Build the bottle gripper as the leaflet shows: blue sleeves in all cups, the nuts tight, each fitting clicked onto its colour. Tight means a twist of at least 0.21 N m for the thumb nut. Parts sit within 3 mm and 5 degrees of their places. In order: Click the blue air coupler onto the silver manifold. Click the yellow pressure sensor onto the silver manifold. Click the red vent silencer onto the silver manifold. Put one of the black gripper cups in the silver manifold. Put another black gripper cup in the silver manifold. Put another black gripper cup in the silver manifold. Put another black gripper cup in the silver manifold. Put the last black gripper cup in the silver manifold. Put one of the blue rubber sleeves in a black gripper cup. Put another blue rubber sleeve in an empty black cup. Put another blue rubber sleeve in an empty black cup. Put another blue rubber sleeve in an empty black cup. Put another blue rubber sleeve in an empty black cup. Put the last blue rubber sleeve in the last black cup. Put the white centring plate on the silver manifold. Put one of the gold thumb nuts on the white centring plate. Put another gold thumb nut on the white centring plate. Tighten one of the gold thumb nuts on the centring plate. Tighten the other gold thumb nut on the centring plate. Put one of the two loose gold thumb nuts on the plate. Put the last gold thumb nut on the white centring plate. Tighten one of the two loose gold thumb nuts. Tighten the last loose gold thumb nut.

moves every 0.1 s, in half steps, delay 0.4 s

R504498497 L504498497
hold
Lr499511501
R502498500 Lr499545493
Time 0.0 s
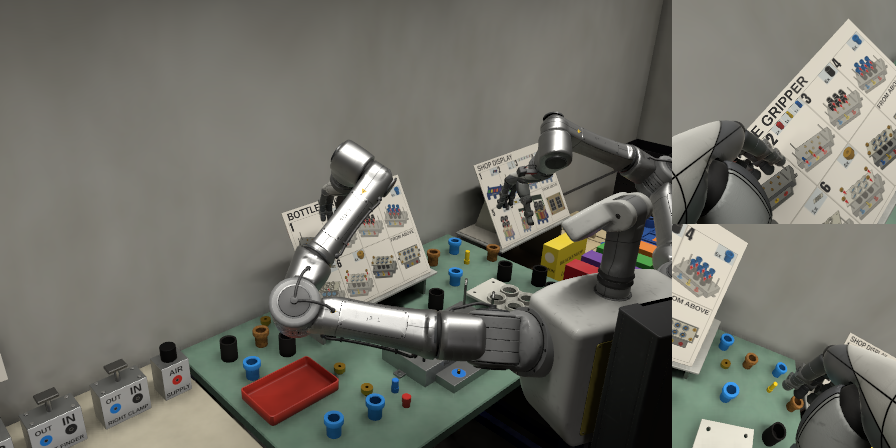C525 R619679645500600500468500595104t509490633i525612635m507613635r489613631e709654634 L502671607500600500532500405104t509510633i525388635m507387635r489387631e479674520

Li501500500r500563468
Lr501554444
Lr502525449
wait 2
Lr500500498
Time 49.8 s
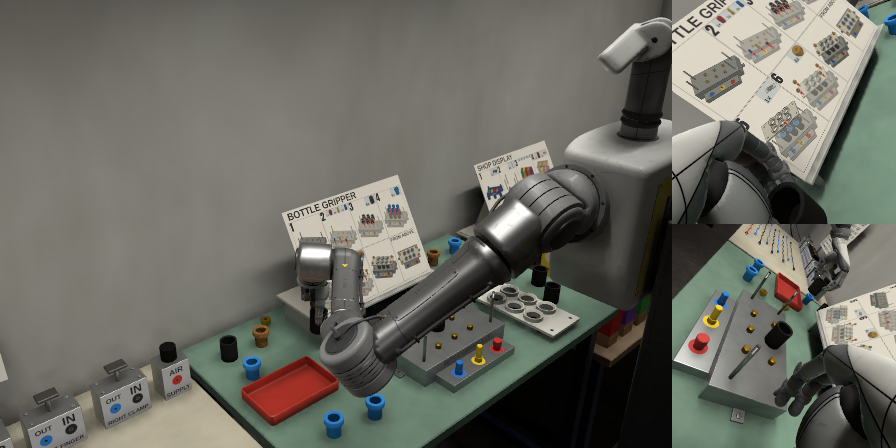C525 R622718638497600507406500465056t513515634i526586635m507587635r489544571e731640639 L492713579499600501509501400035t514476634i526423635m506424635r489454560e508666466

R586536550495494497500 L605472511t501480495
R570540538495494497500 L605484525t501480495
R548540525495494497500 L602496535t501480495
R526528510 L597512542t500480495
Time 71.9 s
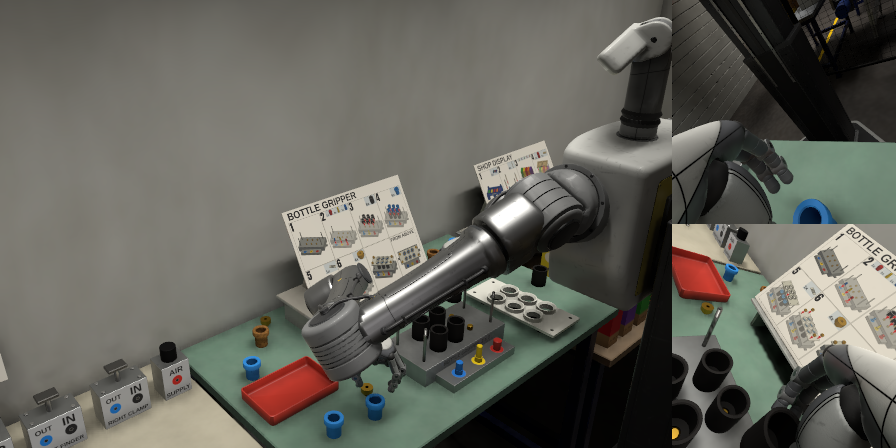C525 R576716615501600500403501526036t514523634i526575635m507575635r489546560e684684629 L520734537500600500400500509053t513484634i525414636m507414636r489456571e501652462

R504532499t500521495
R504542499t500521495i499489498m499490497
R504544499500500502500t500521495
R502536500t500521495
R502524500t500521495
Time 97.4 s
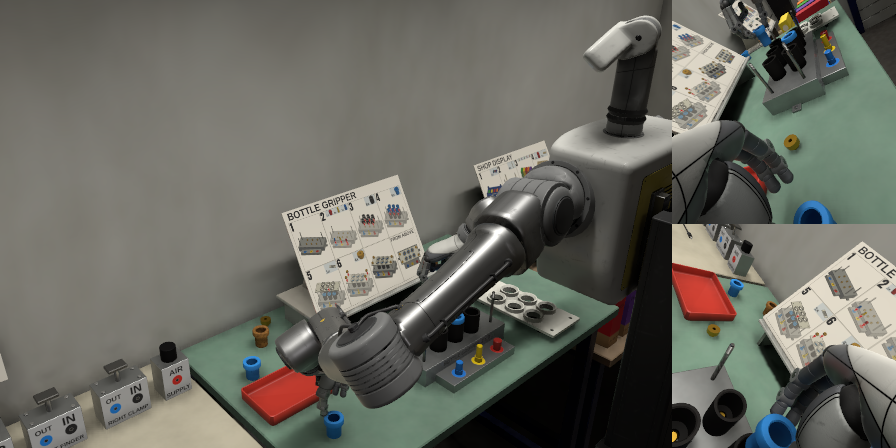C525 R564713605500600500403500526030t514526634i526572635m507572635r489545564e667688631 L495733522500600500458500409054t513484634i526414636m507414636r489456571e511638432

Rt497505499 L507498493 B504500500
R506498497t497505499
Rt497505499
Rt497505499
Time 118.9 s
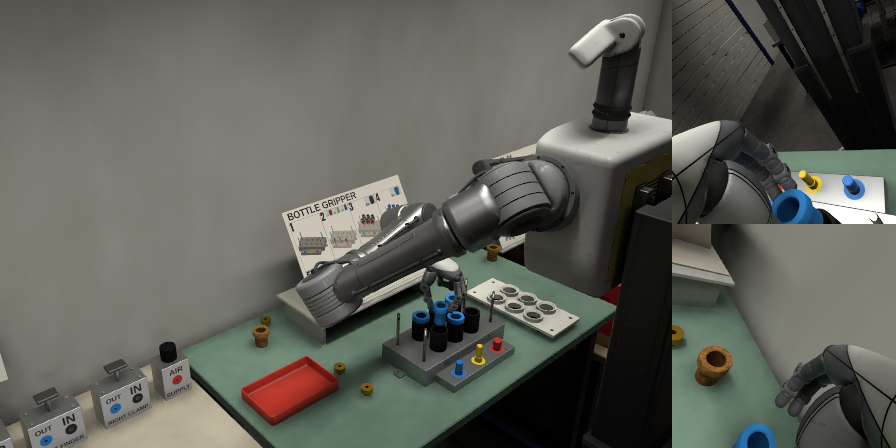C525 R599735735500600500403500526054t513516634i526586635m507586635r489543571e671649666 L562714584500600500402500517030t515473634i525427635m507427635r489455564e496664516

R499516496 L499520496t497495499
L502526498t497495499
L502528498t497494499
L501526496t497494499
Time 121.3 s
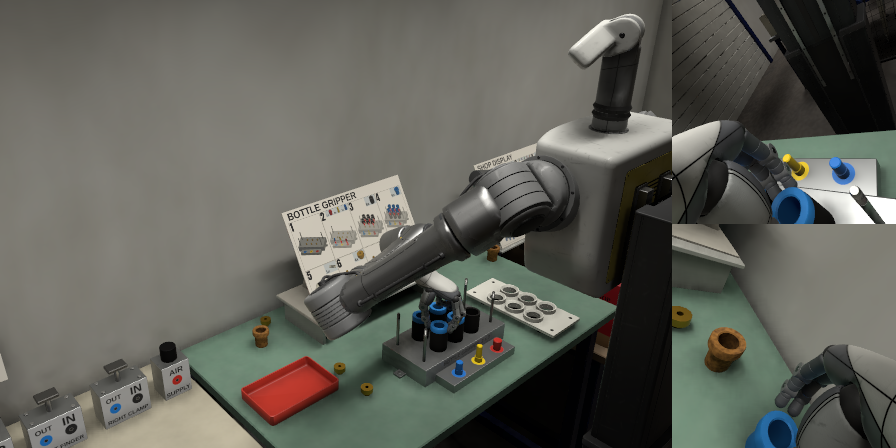C525 R599744735500600500403500526054t513516634i526586635m507586635r489543571e665654664 L562727584500600500402500517037t514478635i526425636m507425636r489455564e499670514

Rt500503500i500495500m500496500 L499498496500504500500t500502500i500498500m500498500
Rt500503500i500495500m500496500 Lt499505500i500494500m500494500r500500501
Rt500499500i500501500m500496500 L502498498500504500500t499506499i499491499m500491499r500501504
Ri500501500m500496500 L499484496r500501506
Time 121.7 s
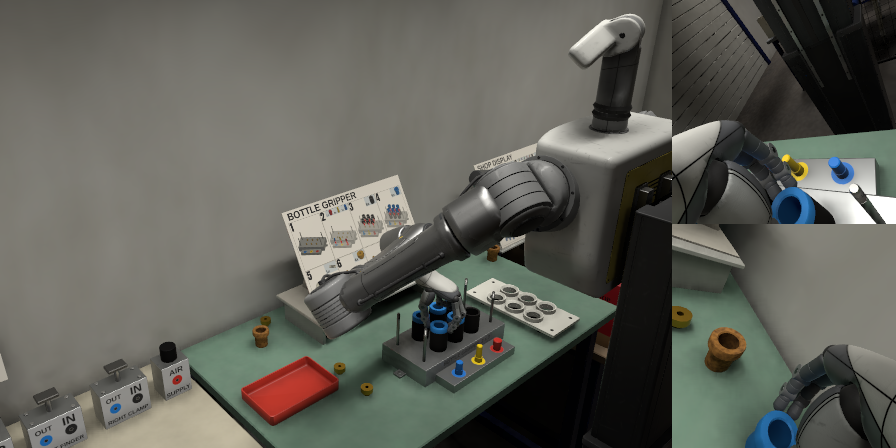C525 R599744735500600500403500526042t514521634i526579635m507580635r489543571e665654664 L562727584500600500402500519040t514480635i526424636m507424636r489455564e499669515

Rt500502500i500498500m499500500 L497462494500500500500t500501499r500501505
R501486496502498500500t500505500i500496500m499500500r500500498 L480446485t500499500r500500504
R501472494502494500500r500500497 L453442473500498500500m499499500
R503458481500484500500t500505499i500496499m500498499r500500497 L431448460
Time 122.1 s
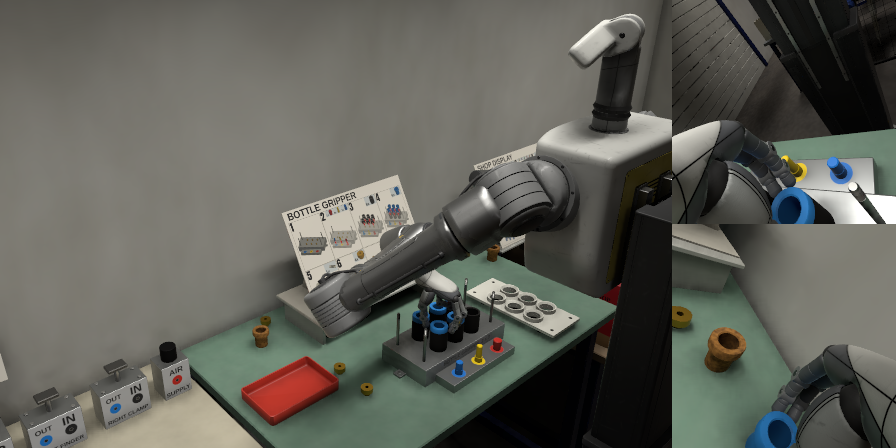C525 R599744735500600500403500526039t514521634i526577636m507576635r489543571e665654664 L562727584500600500402500522052t513485634i526416636m507417635r489456566e499668516

R507450467500474500500t500505499i499496499m500497499r500500497 L414460452500498500500
R510446444500466500500t500504499i499496499r500501498e550470509 L406470449
R513444421498462500500t500504500r500501498e562464507 L403478448498498500500
R512448405498462500500t500504500 L405482445
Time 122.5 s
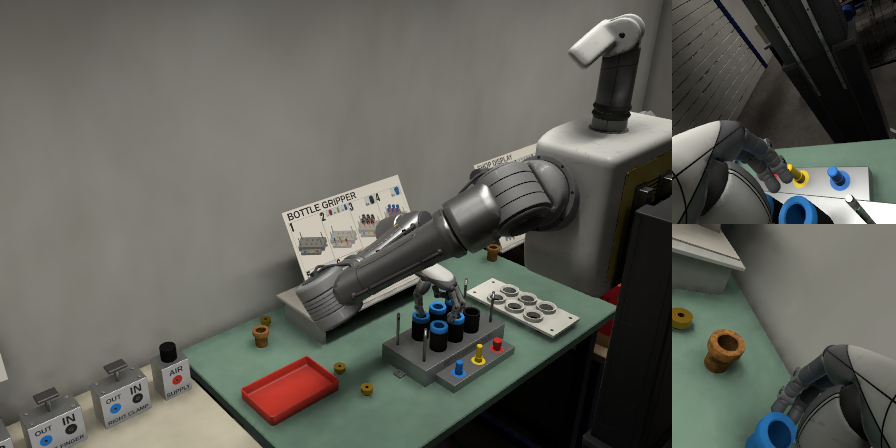C525 R599741734500600501403500522037t514523634i526575636m506576635r489543569e670652665 L555715580500600501402500521054t513485634i526414635m507414635r489456571e492660509

R511452399498462500500t500505499r500501498 L403486446498498500500
R509458398498462500500t500506499i500496499m500498500 L403490446
R507462396498462500500t500505499 L406494449500498500500
R503466394498462500500t499505500r500500499 L421500455
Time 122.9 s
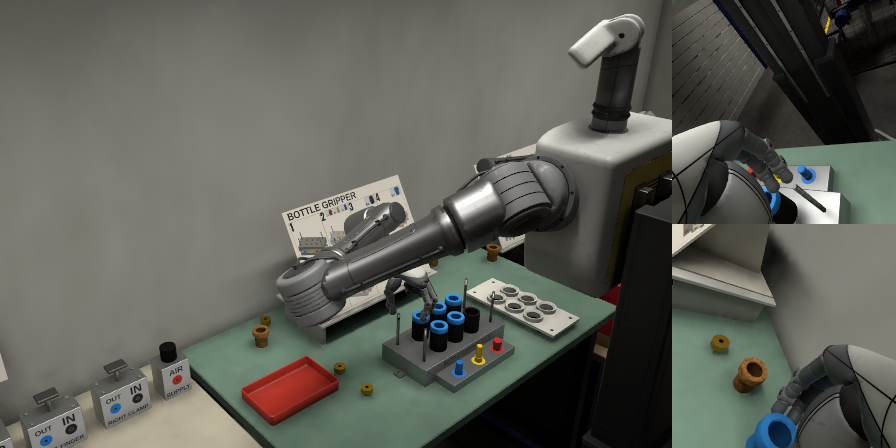C525 R601730721500600501400500497034t514524634i525573635m506574635r489544566e685644666 L535709570500600501402500520054t513484634i526414635m506414635r489456571e486648493

R500470393496462501500t499505500e520480499 L436504465498498500500
R498472393496462501500t499505499i500497500 L460504478
R496474393498462500500t499506499i500496500m500497500
R496478393498462500500t499506499
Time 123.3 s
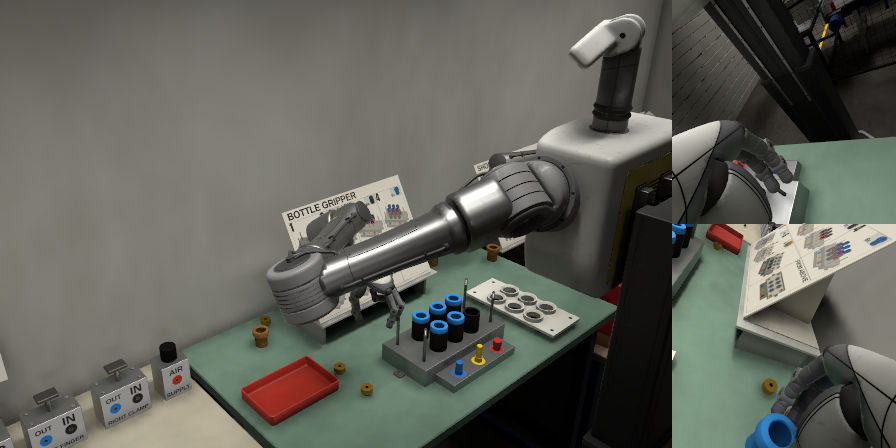C525 R603721700500600502405501470032t514525634i526573635m506574635r489545565e696639665 L515708559501600501402500518054t513484634i526414635m506414635r489456571e484639481

R492480392498462500500t499505499
R490482390498462498500t499506499
R486482391498462498500t499506499
R482484391496464501500t499506499
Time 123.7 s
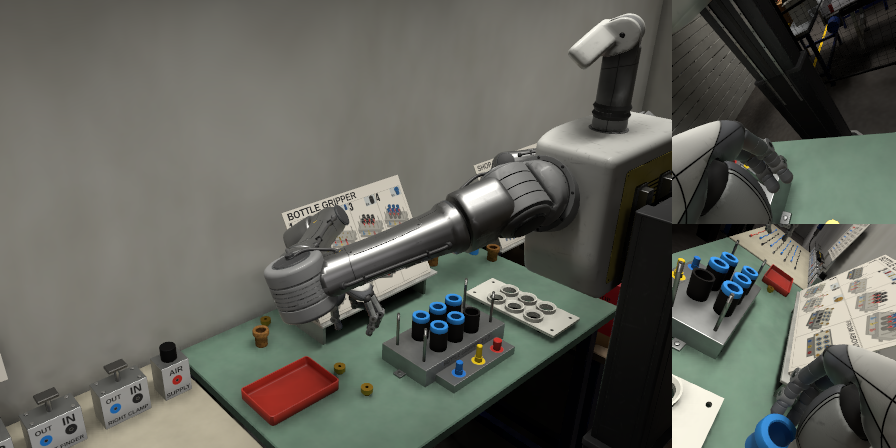C525 R602716677500600502417501445031t514526634i526572636m506573635r489545564e699636665 L508708555501600500402501517054t513484634i526414635m506414635r489456571e484637479

R480486392498462500500t499506499
R480490392498462500500t499505499m500498499e451522509
R478492392498462500500t499505499e443524511
R474494393498464500500t498505499e434530508
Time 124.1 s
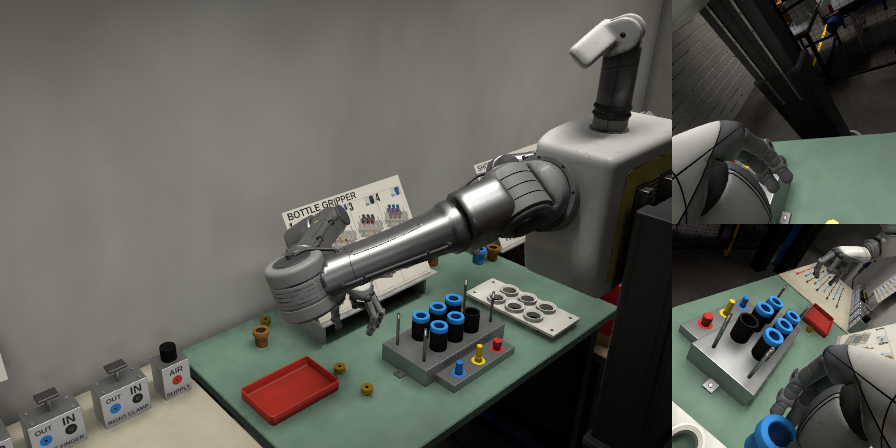C525 R600713654500600501435501424030t514526634i526571636m506573635r489545564e696637665 L508708555500600500402500518054t513484634i526414635m506414635r489456571e484637479

R472496395500464500500t498505499
R471498397500462500500t498505498
R469502401498462500500t498505498 L502500498
R471506415498464500500t498506499
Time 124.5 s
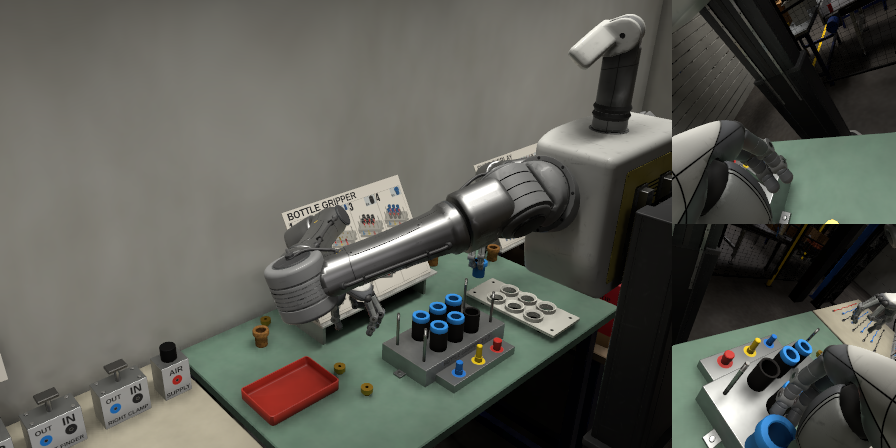C525 R595711631500600501459500409030t514526634i526571636m507572635r489545564e685642667 L508708555500600500402500518054t513484634i526414635m506414635r489456571e484638479

R478508435498464500500t498505499
R486504462500474500500t498505499
R496502484t498505499
Rt498506499
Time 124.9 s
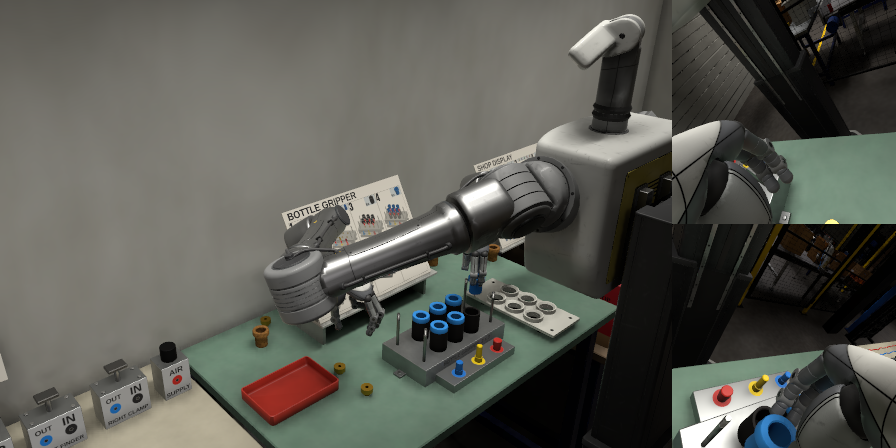C525 R588711610500600500485500401030t515526634i526571636m507572635r489545564e667650666 L508708555500600500402500518054t513484634i526414635m506414635r489456571e484638479

Rt498506499
Rt498506499
Rt498505499
Rt498505499 L502498500
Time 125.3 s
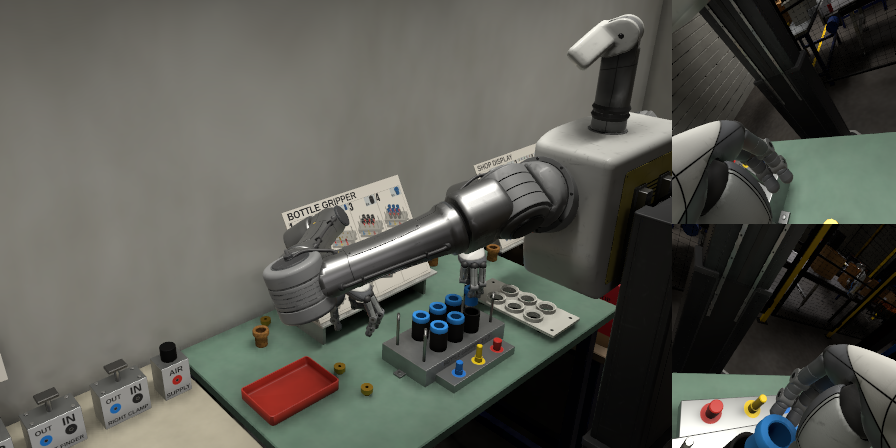C525 R585713603500600500500500400030t515526634i526571636m507572635r489545564e659652665 L508709555500600500402500518054t513484634i526414635m506414635r489456571e484638479

R504502501t498505499
Rt498505499
Rt497505499
Rt497505499 L504498499
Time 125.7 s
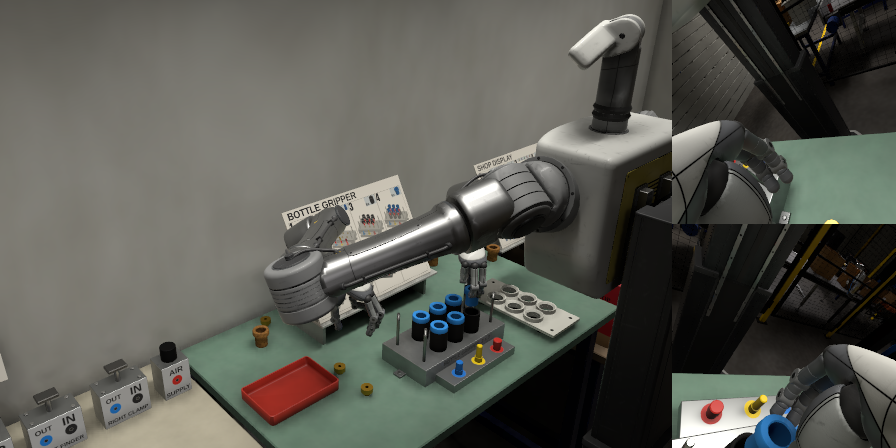C525 R585713603500600500500500400030t515526634i526571636m507572635r489545564e659652665 L508708555500600500402500517054t513484634i526414635m506414635r489456571e484638479

R502498500t497505499
R502500500t497505499
R502510500t497505499
R504518497t497505499
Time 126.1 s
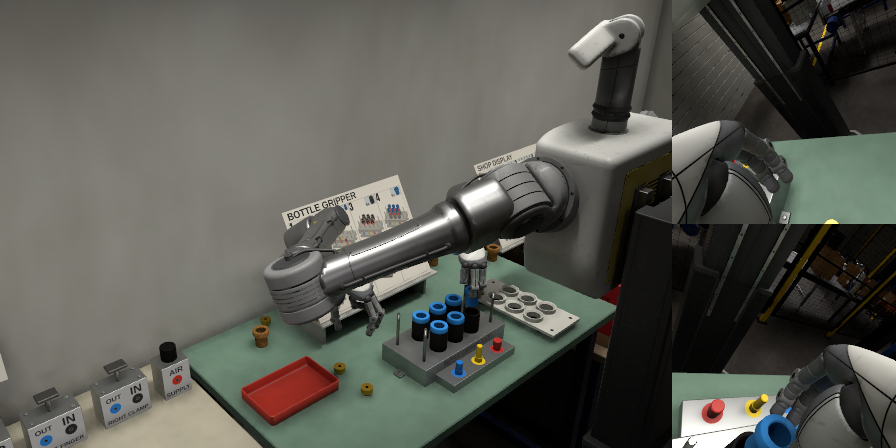C525 R586713603500600500500500400030t515526634i526571636m507572635r489545564e660652665 L508708555500600500402500517054t513484634i525414635m506414635r489456571e484638479

R504516497t497505499
R502514500t497505499
R502516500t497506499
R502518500t497506499
R502524500t497506499
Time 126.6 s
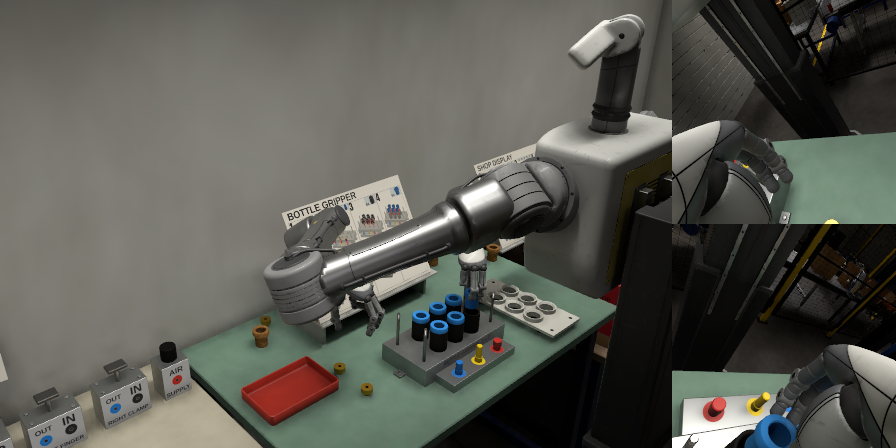C525 R586716603500600500500500400030t514526634i526571636m507572635r489545564e660654664 L508708555500600500402500518054t513484634i526414635m506414635r489456571e484638479

R504528499t497505499
R504528499t497505499
R504524499t497505499
R502518500t497505499
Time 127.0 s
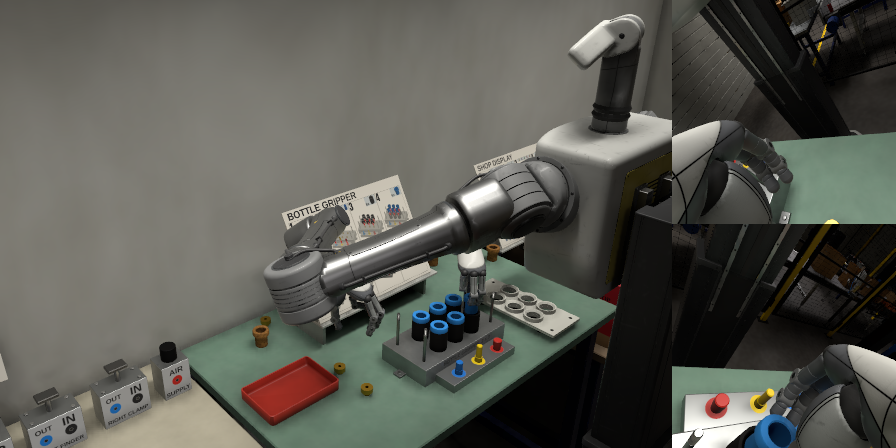C525 R585720603500600500500500400030t515526634i526571636m507572635r489545564e660656663 L508708555500600500402500518054t513484634i526414635m506414635r489456571e484638479

R502512498t497505499
Rt498506499
Rt498506499
Rt498507498
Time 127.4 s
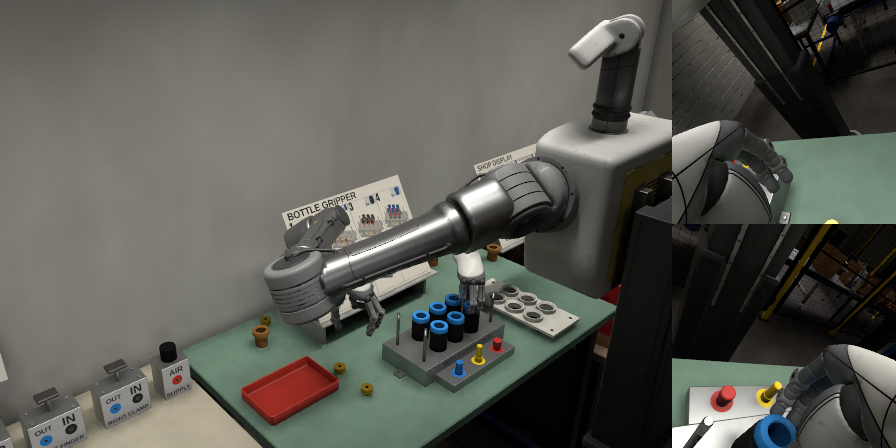C525 R586726603500600500500500400030t514526634i526571636m507572635r489545564e660659662 L508708555500600500402500518054t513484634i526414635m506414635r489456571e484638479

Rt498507498
Rt498505499i500497499m500498499
Rt500502500i500499500m500499500
R502498500500502500500t500501500i499500500m500499500
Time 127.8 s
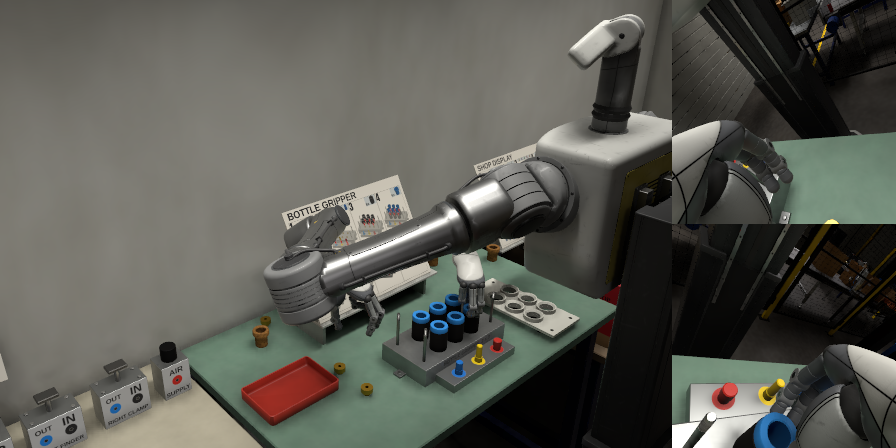C525 R585727603500600500500500400032t514524634i526572636m507573635r489545564e660659661 L508708555500600500402500518054t513484634i526414635m506414635r489456571e484638479

R502498500500504500500t500501500i499500500m500501500
Rt500501500i499500500
R504500499500504500500t500501500i500500499m500501500
Rt500499500i500502500m500503500
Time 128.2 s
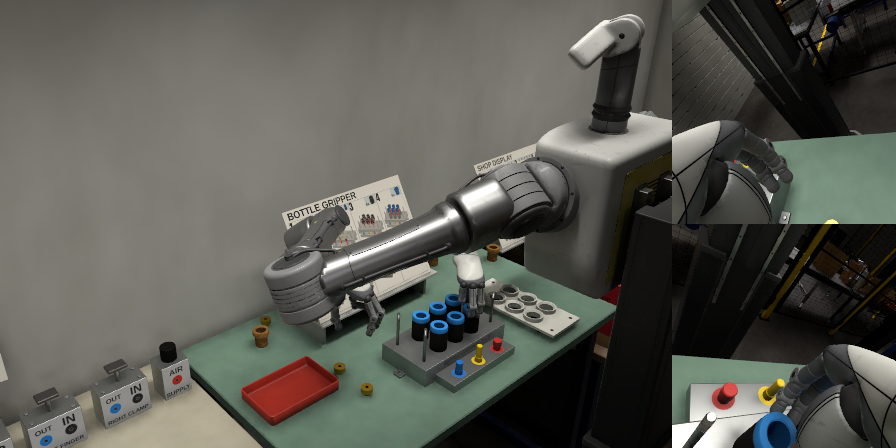C525 R585727603500600500500500400036t514522634i527573636m507574636r489545564e660659661 L508708555500600500402500517054t513484634i526414635m506414635r489456571e484638479

R502498500500502500500t499496499i500509499m500508499r500499502
R502494500500504500500t499494499i500511499m500509499r500499505
R502478502500506502500t499496500i500507500m500506500r500499506
R505462507500510502500t500499500i500502500m500502500
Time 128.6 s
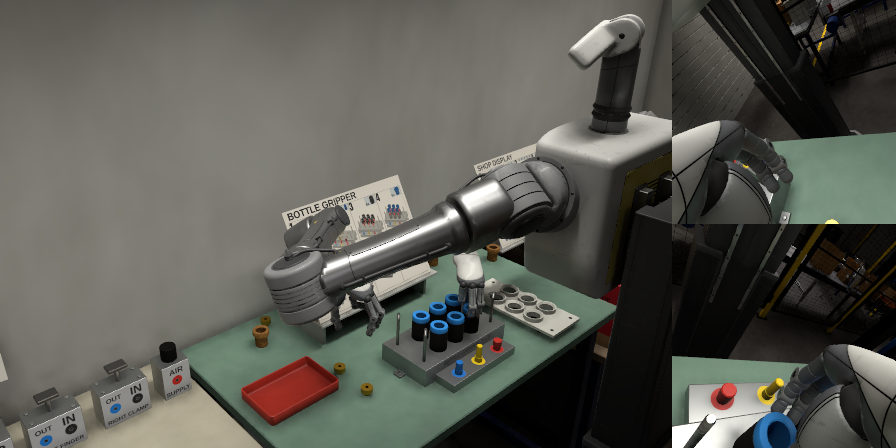C525 R586727603500600500497500400039t514520635i526575636m506576636r489545564e661659661 L508708555500600500402500518054t513484634i526414635m506414635r489456571e484638479

R513456532500518500500t500502500r500500503
R523460557500526500500t500503500i499499500m500499500
R536478578498530500500
R547494586498530500500i500499500
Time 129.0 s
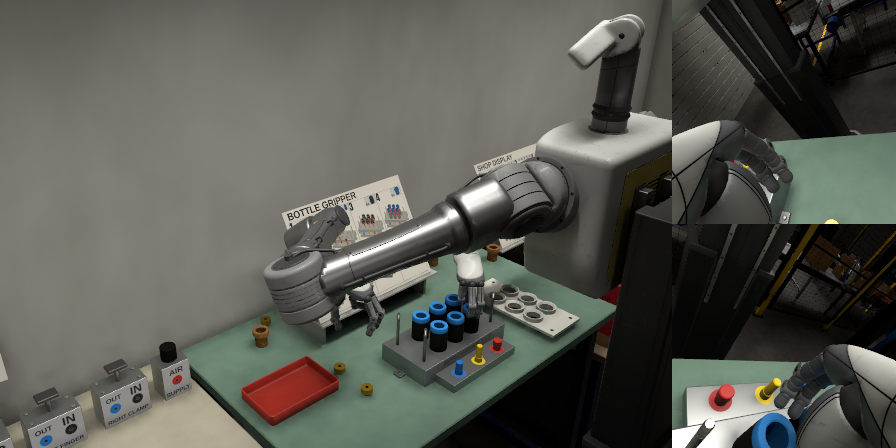C525 R585724603500600500493500400054t513515634i526585635m507584635r489544569e663658662 L508709555500600500402500518054t513484634i526414635m506414635r489456571e484638479

R557508585500530500500
R566516577502530500500
R573520568500530500500
R578524559500530500500
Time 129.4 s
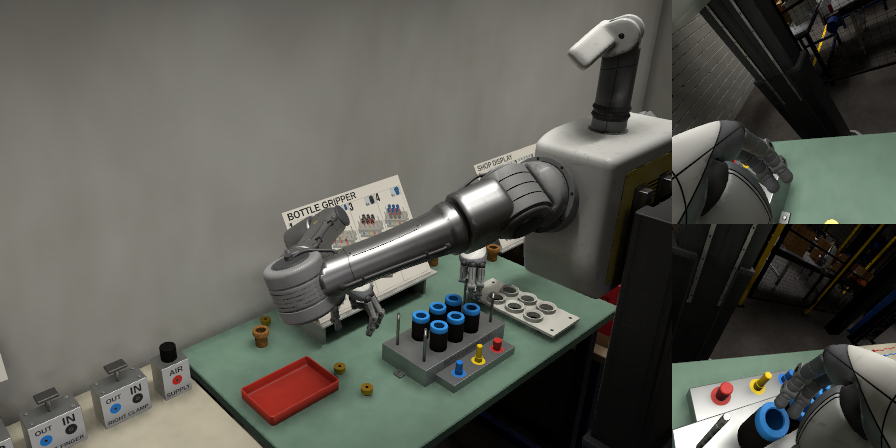C525 R591717617500600500474500403050t513518634i525584635m507584635r489544571e679649665 L508708555501600500402501517054t513484634i526414635m506414635r489456571e484638479

R583530552502530500500
R585534544502530500500
R584538532500530500500
R578542523500530500500
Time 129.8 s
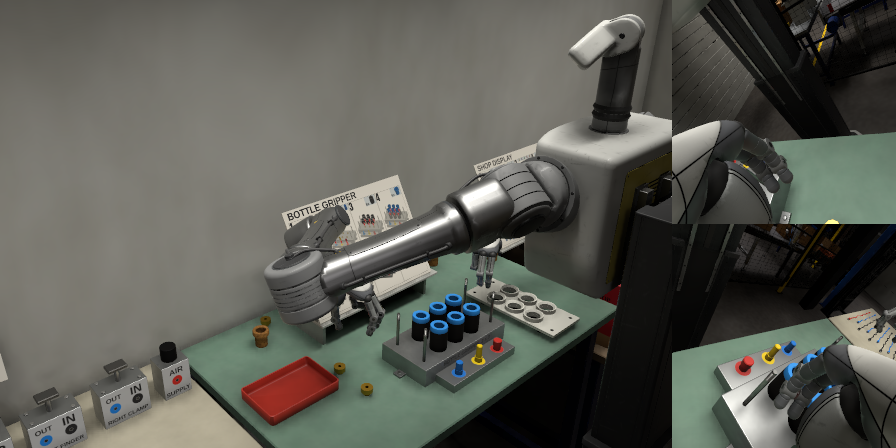C525 R605721633499600499453499412050t513518634i526584635m507584635r489544571e699643662 L508708555500600500402500517054t513484634i526414635m506414635r489456571e484638479

R558544512500530500500
R537540503502526500500e526500482
R518522499502516500500e507502493
Re502502498
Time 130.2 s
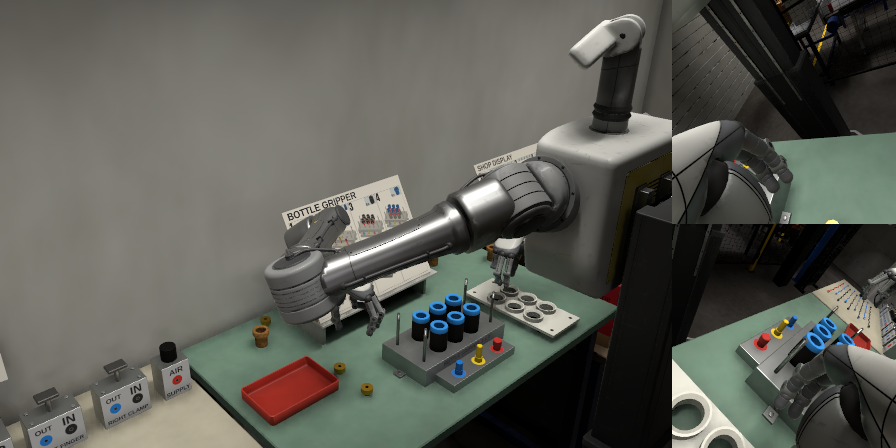C525 R622729642499600500434499425050t513518634i526584635m507584635r489544571e715637656 L508708555500600500402500517054t513484634i526414635m506414635r489456571e484638479

R500500498500500500500
hold
hold
R501506496t500502500i500498500m500498500
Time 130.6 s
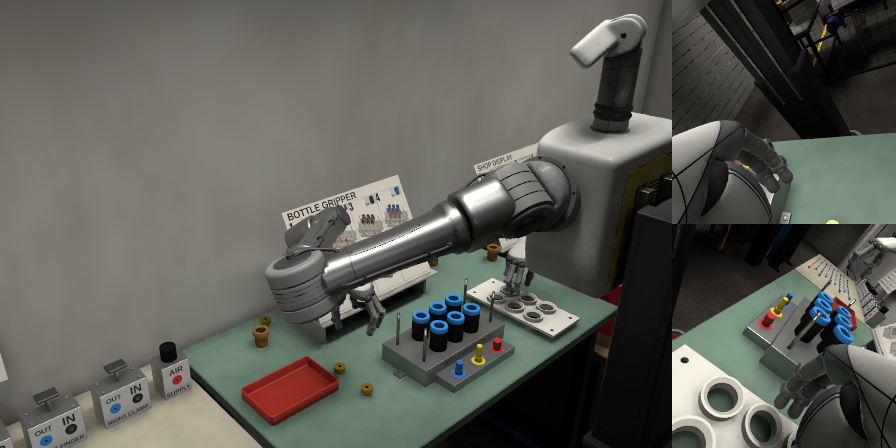C525 R629735643500600500423500436049t513518634i526584635m507584635r489544571e719637653 L508708555500600500402500517054t513484634i526414635m506414635r489456571e484638479

R503514495t501505500i500495500m500495500
R501518496
R502520498t501504500i500495500m500496500
R502524498t500503500i500499500m500499500
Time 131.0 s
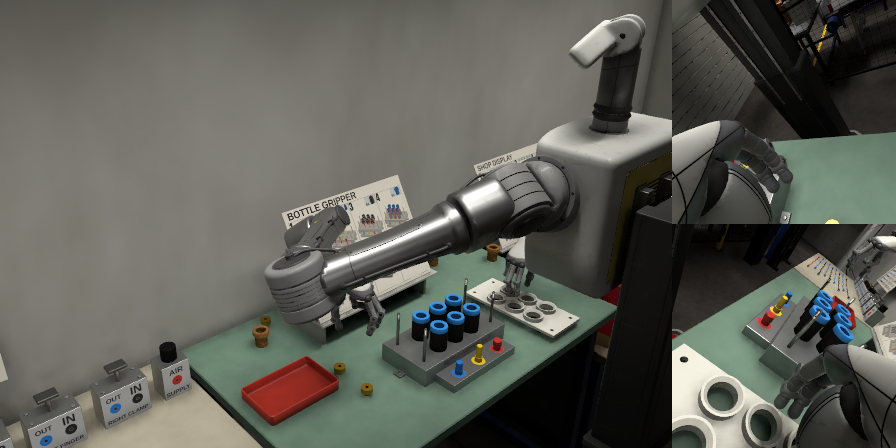C525 R629736643500600500424500436049t513518634i526583635m507583635r489544571e719637653 L508708555500600500402500518054t513484634i526414635m506414635r489456571e484638479

R502528498t500505499i499498499m500498499r500500497
R501532496t500501500i500499500m500499500r500499500
R504530497t500503500i500498500m500498500r500499500
R502522498t500499501i500501501m500500501r500500502
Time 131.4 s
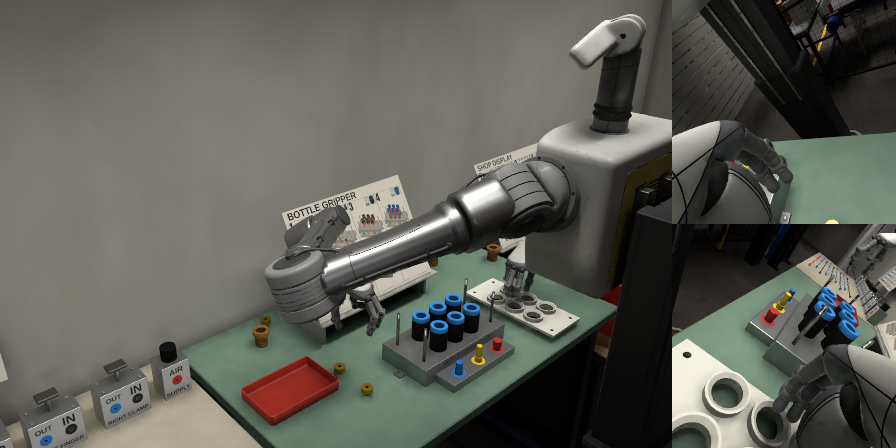C525 R629740643500600500424500435039t514523634i526578635m506578635r489544571e718641652 L508708555500600500402500518054t513484634i526414635m506414635r489456571e484638479

R502514498t500499500i500501500
R502506498i500501500
hold
hold
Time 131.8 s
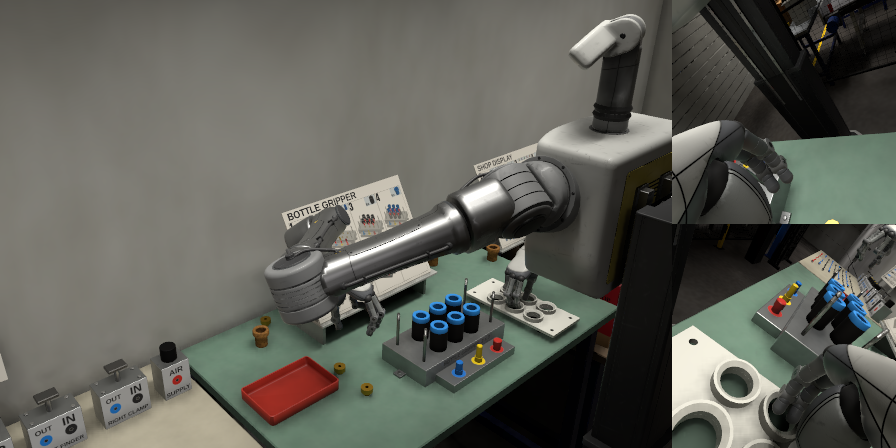C525 R630747642500600500424500435034t515526634i526576635m506577635r489543571e717645651 L508708555500600500402500518054t513484634i526414635m506414635r489456571e484638479

Rt500502500i500499500m500499500
Rt501505500i500495500m500496500
hold
R500500498t501504500i500495500m500496500
Rt500499500i500495500m500496500
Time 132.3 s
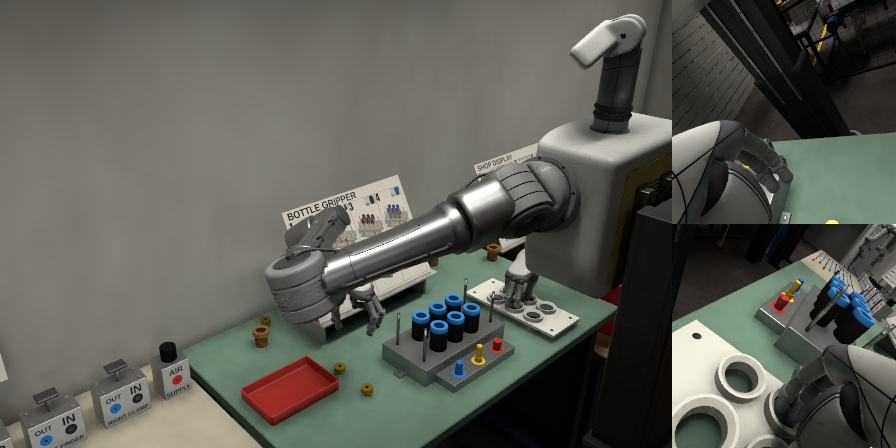C525 R630748642499600500424499435036t514524634i526577635m507575635r489544572e717645651 L508708555500600500402500518054t513484634i526414635m506414635r489456571e484638479

Ri500495500m500496500
Ri500495500m500496500
Ri500495500m500495500
Ri500494500m500495500
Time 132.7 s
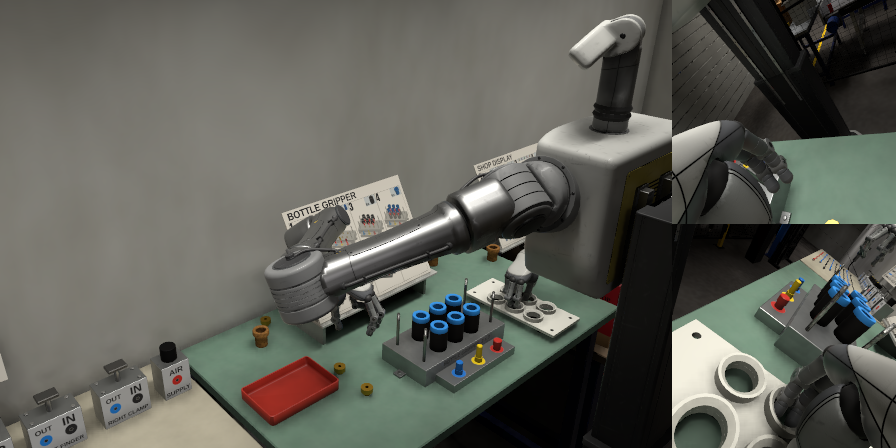C525 R630748642500600500424500436027t515528634i526572635m506571635r489544572e716646651 L508708555500600500402500518054t513484634i525414635m506414635r489456571e484638479

Ri500494500m500499500
Ri500493499
Rt500503500i500497499m500498499
Rt501510498i499495498m500495498r500500499
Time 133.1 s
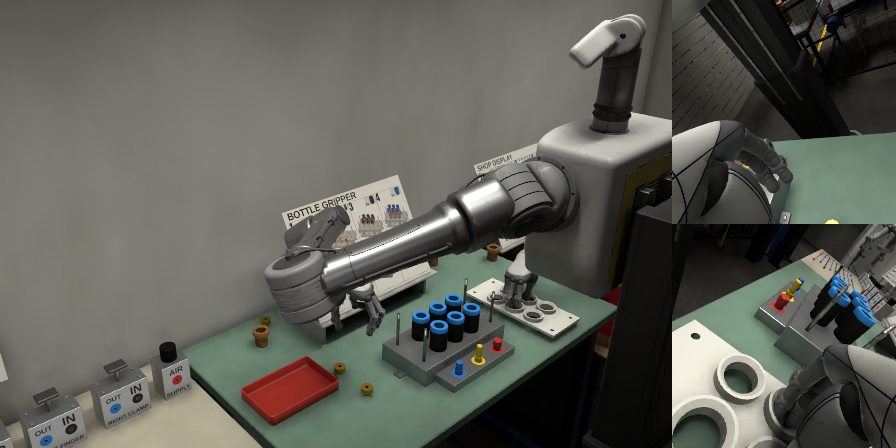C525 R629748642500600500424500435025t515526634i526567636m507567636r489544572e716646651 L508708555500600500402500517054t513484634i526414635m506414635r489456571e484638479

Rt502517496i498493497m500492497r500500497
R502496498t502520495i498490497m499491497
R502484498t501517496i498492497m499493497r500500497
R500468498t501514497m499494498r500500497
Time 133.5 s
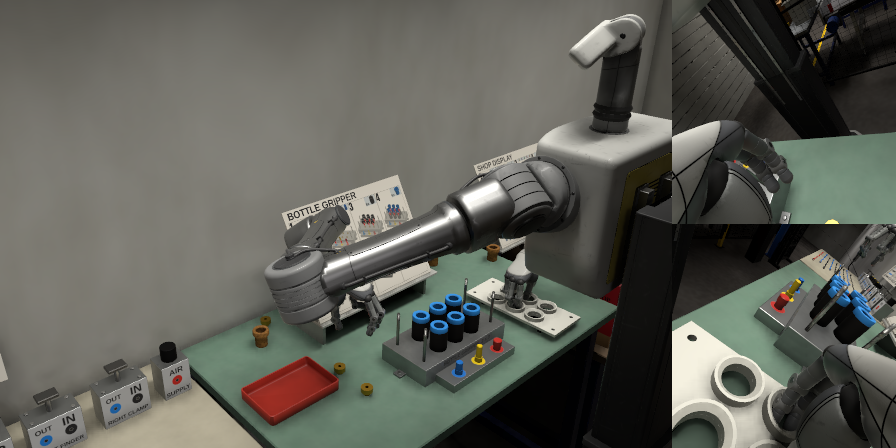C525 R630748642500600500423500436024t514525634i526565636m507565635r489544571e716646651 L508708555500600500402500517054t513484634i526414635m506414635r489456571e484638479

R498448498t501516496i499492497m500493497r500500497 L502498498
R497432496t501518496i499491497r500500497
R493424493500496500500t501519495m500492496r500500497
R488424490500490500500t501519495r500501497
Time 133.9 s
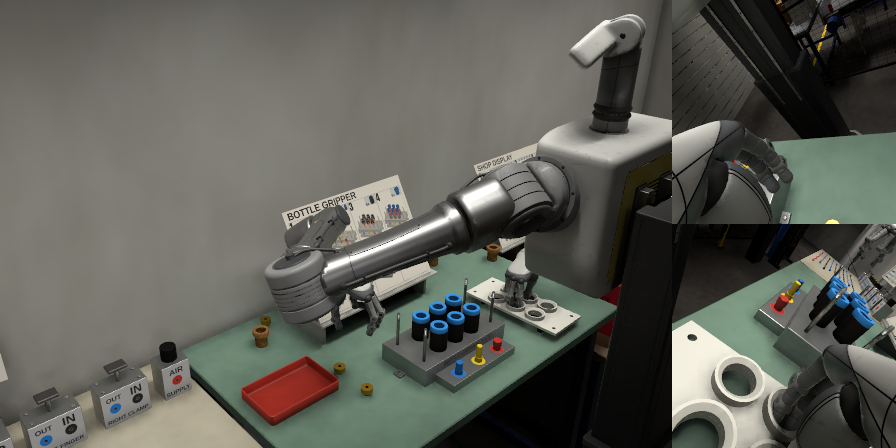C525 R630745642500600500424500436022t515526634i525564636m506564635r489544568e717644652 L508708555500600500402500518054t513484634i526414635m506414635r489456571e484638479

R486436488500482500500t501519495r500501497
R486448488500474500500t501519495m499492497
R484454486500470498500t501519495r500501498
R482456487500468498500t501519495
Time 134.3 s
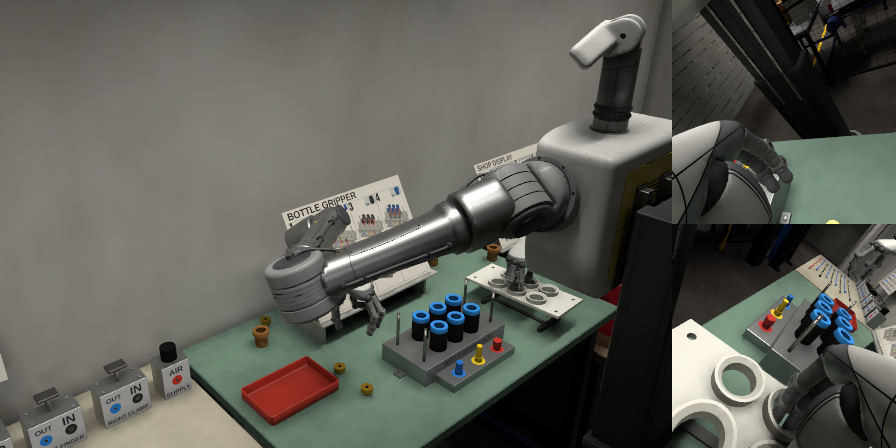C525 R628730641500600500426500433021t515527634i526564636m507564635r489544564e719635654 L508708555500600500402500517054t513484634i526414635m506414635r489456571e484638479

R477458483498468500500t501518495r499501499
R475462479498468500500t501518495r499501499
R472466478500468500500t501518495
R470468476500468500500t501518495
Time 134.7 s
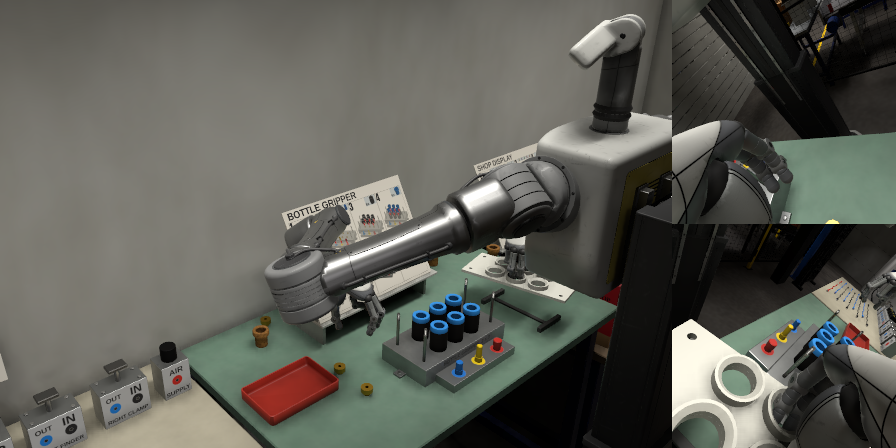C525 R625721639500600501441501419021t515527634i526564636m507564636r489545561e715631658 L508708555500600500402500518054t513484634i526414635m506414635r489456571e484638479

R468472474500470498500t501518495
R468476472500470498500t501518495
R466478473500468500500t501518495
R464480473500468500500t501518495
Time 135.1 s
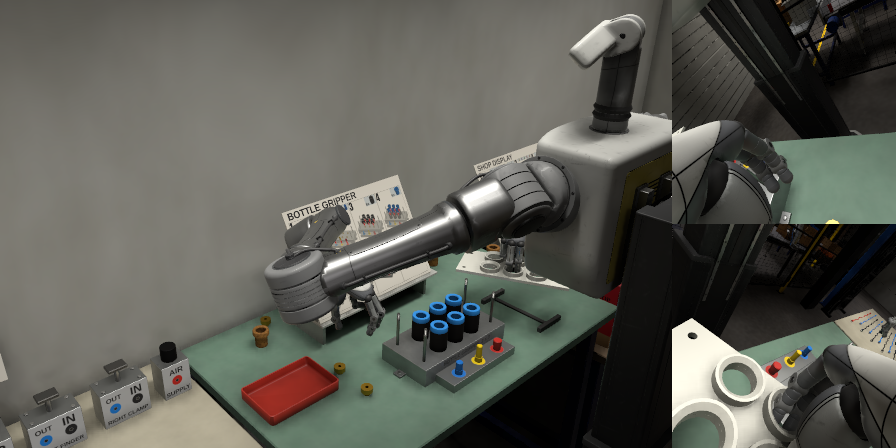C525 R619713634499600500462500407021t515527634i526564636m507565636r488546560e707632662 L508708555500600500402500518054t513484634i526414635m506414635r489456571e484638479

R464484473500470500500t501518495
R463486471500470500500t501518495
R463488469500470500500t501518495
R463490471500470500500t501518495
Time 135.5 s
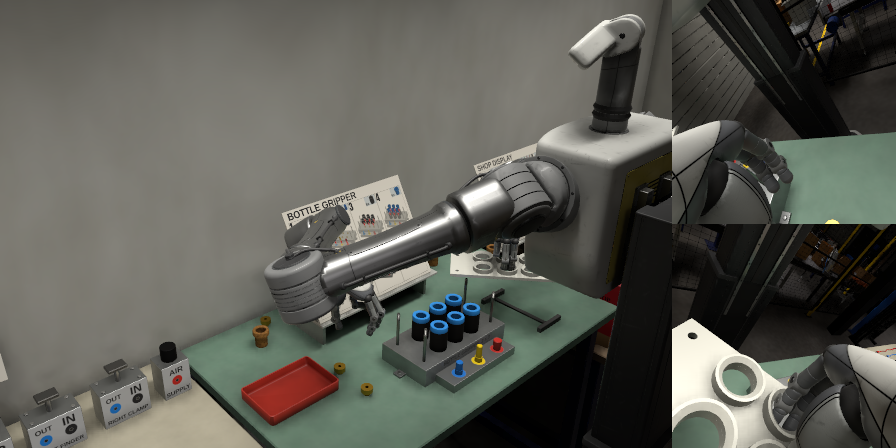C525 R611709629500600500485500401021t515527634i526564636m507565636r488546560e694637666 L508708555500600500402500518054t513484634i526414635m506414635r489456571e484638479

R463492471500470500500t501518495
R463494471500468500500t501518495e424510507
R463496471500468500500t501518495e420508504
R465496469500470500500t500518495
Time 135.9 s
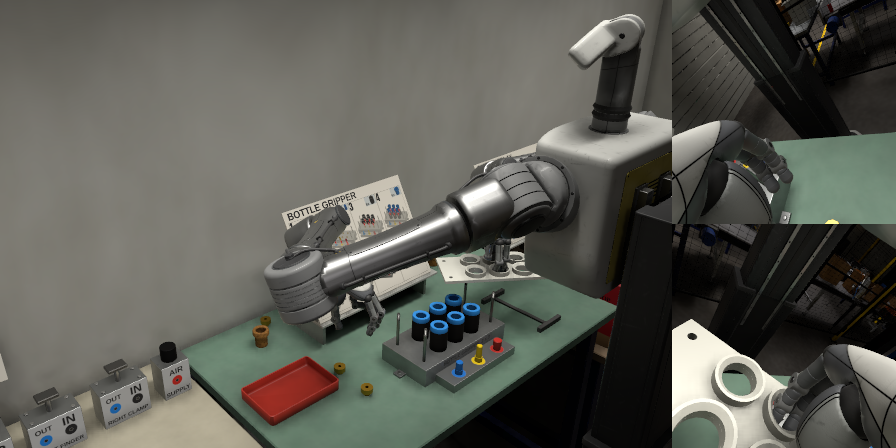C525 R603707623500600500508500400021t515527634i526564636m507565636r488546560e680641669 L508708555500600500402500518054t513484634i526414635m506414635r489456571e484638479

R463498469500470500500t500518495
R465500471500470502500t500518495
R464500473500470502500t500518495
R466500473500468500500t500518495
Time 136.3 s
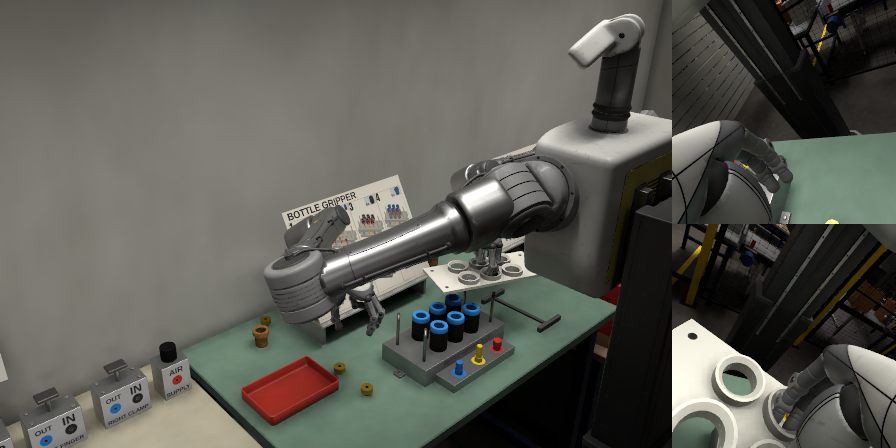C525 R595707617500600500531500405021t515527634i526564636m507565636r488546560e663643669 L508708555500600500402500518054t513484634i526414635m506414635r489456571e484638479

R465502471500468500500t500518495
R461502469502472502500t500518495
R452506463502482502500t500518495
R443510456500492500500t500518495
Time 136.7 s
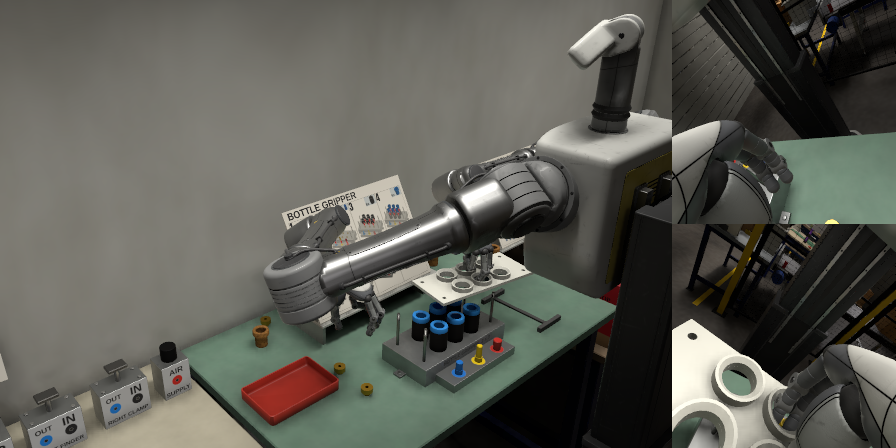C525 R586708611500600499552499415021t515527634i526564636m507565636r488546560e647646667 L508708555500600500402500518054t513484634i526414635m506414635r489456571e484638479

R447516455t500518495
R456514464t500518495
R477508481t500518495
R495500495t500518495
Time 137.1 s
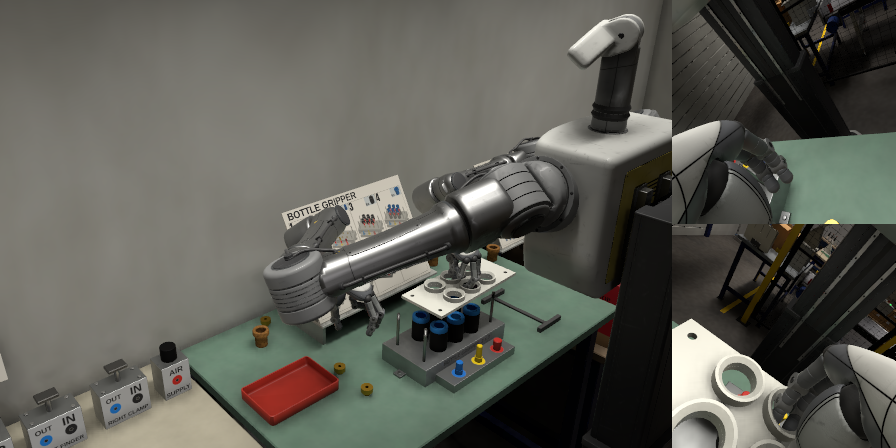C525 R576710603501600500564499423021t515527634i526564636m507565636r488546560e631649661 L508708555500600500402500518054t513484634i526414635m506414635r489456571e484638479

R504496499500500502500t500518495
Rt500518495
R502496500500500502500t500518495
Rt500518495
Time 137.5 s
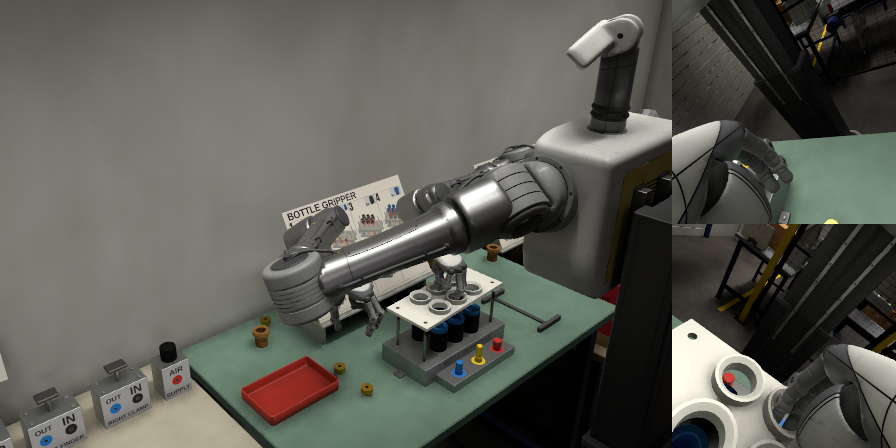C525 R569713598501600500564499423021t515527634i526564636m507565636r488546560e624651657 L508709555500600500402500518054t513484634i526414635m506414635r489456571e484638479

R504500499500502502500t500518495
R508506499499504504500t500518495i499492497
R510510499499504506500t500518495m500491496
R506508499t500518495
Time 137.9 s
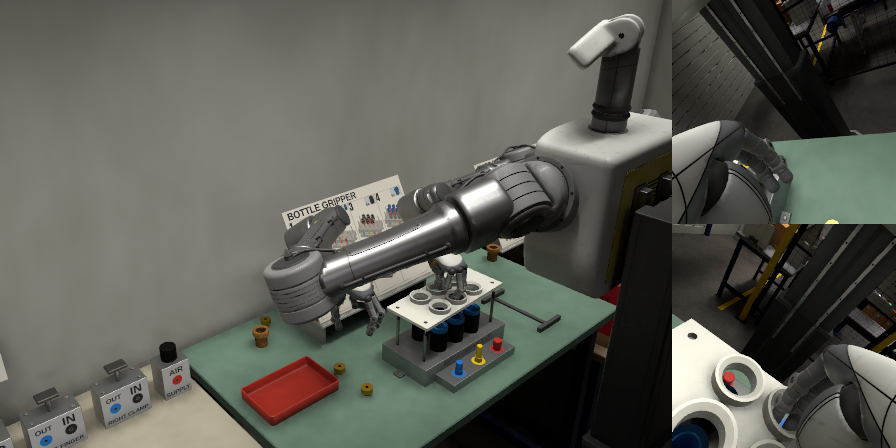C525 R569713598500600500564500424021t515527634i526564636m507565636r488546560e624651657 L508708555500600500402500518054t513484634i526414635m506414635r489456571e484638479

R504504499t500518496
R502504500t500518496
R502504498t500518496
R504504497t500518495i498492498
